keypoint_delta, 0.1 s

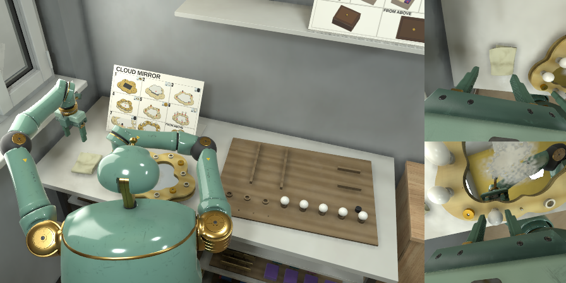R -297 1095 1057, 0 100 0, 94 0 -33, 42. L -518 1022 1227, 1 100 0, 92 0 -40, 70. Base. Camera 1163, 1 65 76, 100 -2 0

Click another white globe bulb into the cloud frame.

R499493500501500499501499500 L500500500 B500500500
